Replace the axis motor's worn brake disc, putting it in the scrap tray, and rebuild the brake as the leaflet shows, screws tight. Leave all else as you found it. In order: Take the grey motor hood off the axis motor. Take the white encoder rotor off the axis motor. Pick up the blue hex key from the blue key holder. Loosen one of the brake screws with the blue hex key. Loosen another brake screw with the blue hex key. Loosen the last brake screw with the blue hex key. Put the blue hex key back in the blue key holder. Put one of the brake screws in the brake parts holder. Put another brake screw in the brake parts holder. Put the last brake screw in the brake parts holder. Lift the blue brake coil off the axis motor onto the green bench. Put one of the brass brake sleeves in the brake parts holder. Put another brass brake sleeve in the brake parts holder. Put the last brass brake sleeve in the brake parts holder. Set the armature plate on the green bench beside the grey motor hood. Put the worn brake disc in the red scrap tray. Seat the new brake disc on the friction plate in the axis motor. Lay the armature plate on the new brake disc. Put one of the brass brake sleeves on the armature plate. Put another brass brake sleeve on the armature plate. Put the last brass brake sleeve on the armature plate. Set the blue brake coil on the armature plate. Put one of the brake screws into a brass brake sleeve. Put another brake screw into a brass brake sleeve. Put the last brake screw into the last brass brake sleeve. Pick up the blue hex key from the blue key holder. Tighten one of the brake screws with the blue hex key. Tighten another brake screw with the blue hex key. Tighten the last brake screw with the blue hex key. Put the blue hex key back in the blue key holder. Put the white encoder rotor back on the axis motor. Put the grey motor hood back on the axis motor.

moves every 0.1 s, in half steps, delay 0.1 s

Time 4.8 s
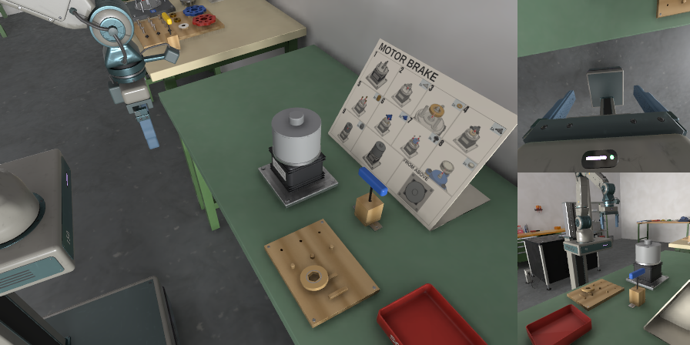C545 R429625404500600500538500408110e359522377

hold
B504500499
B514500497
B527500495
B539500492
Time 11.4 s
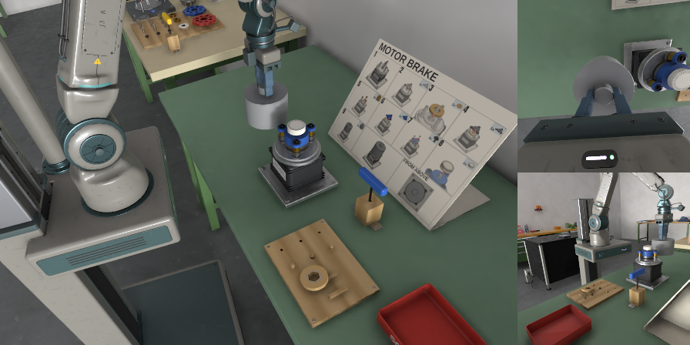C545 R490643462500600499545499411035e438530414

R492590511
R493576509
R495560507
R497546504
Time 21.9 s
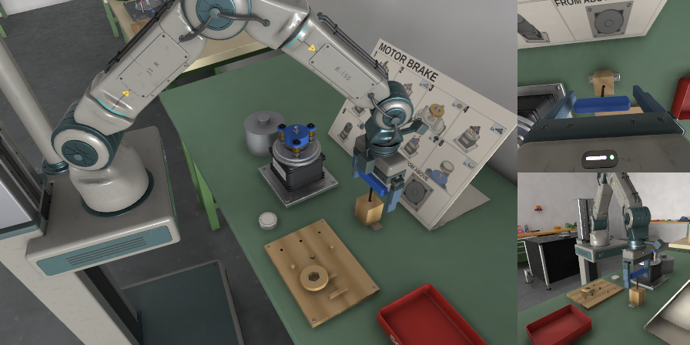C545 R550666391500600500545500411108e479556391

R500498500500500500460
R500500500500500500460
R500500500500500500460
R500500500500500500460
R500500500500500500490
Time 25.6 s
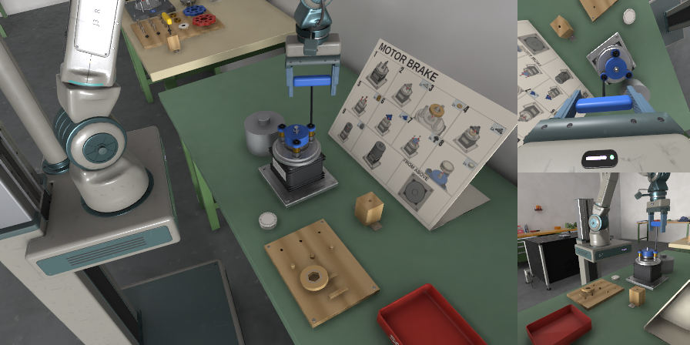C545 R518625431500600500400500505084e440531414

R498508498
R500512500
R500510500
hold
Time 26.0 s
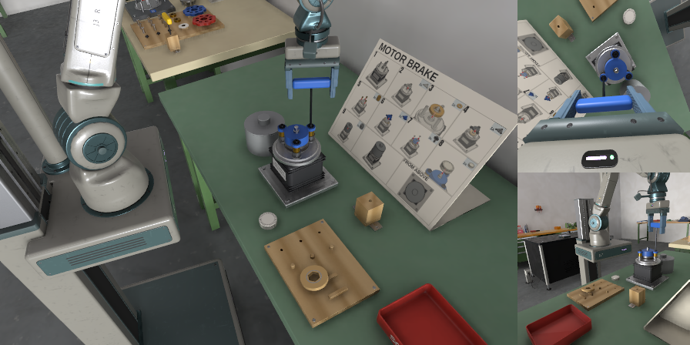C545 R517627431500600500400500505084e441531414

hold
hold
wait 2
R500502500500482500500
R500502500500460500500
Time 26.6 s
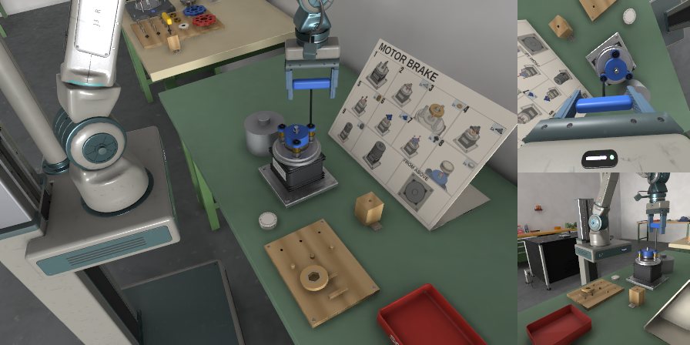C545 R517627431500600500400500505084e441531414

R500502500500446500500
R500502500500436500500
R502502502500412500500
R500502502500394500500
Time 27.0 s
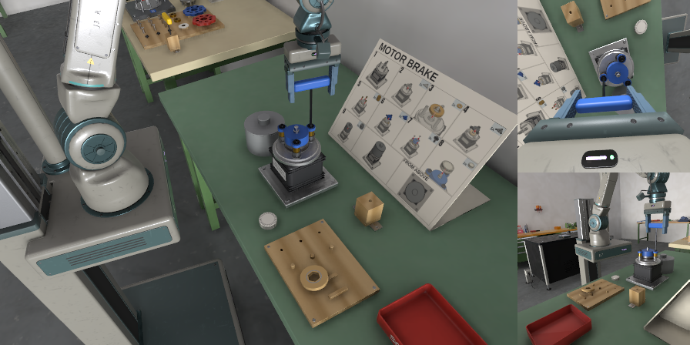C545 R518627431500600500405500470084e441531413

R500502502500388500500
R500502502500388500500
R500502502500390500500
R500502502502390502500
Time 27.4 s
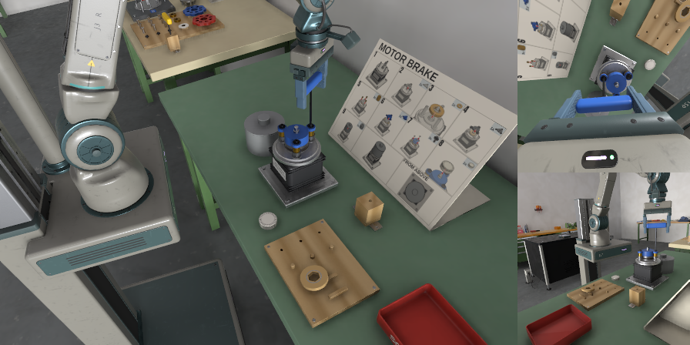C545 R518627431501600500455500411084e442530409

R500502502502390502500
R500502502500390500500
R498502502500390500500
R498502502502390500500
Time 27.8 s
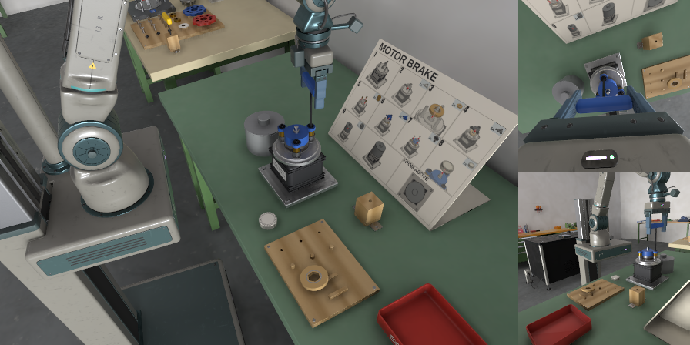C545 R518627431500600500535500406084e444530406

R500502500502392502500
R498502502500392500500
R498502502500390500500
R498502500502390500500
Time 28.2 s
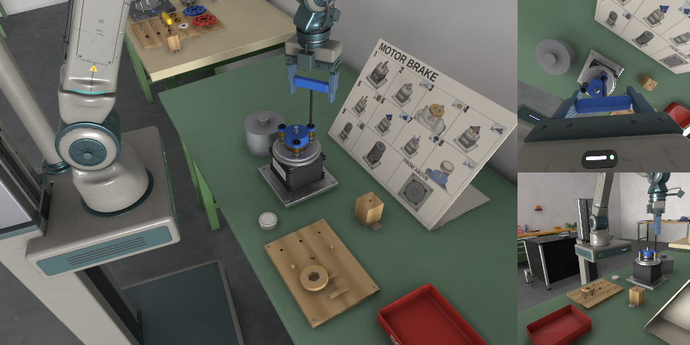C545 R518627431500600500592500461084e445530402

R500502500502390502500
R500502500500392500500
R500502500500392500500
R500502500502390500500e503502490
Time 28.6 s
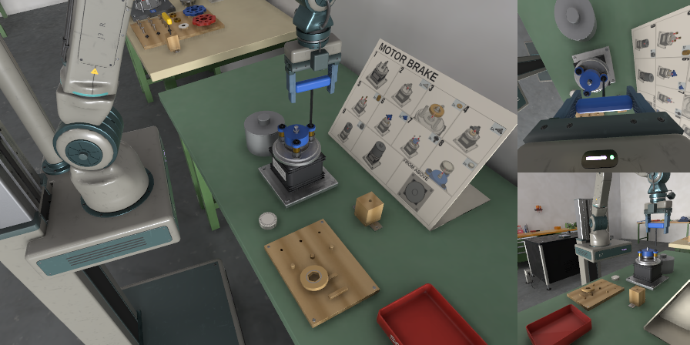C545 R518627431500600500591500541084e446531399

R500502500502390500500
R500502500500392498500
R500502500502392498500
R502500500502402498500
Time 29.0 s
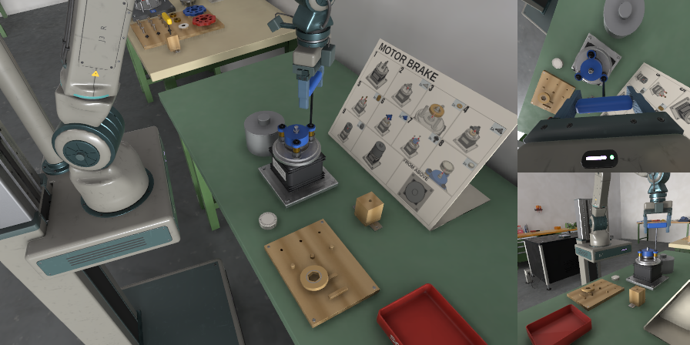C545 R518627431500600499532501595084e447531396

R502494500502458498500
R502486502500524500500
R502484502500574500500
R500492500500602498500
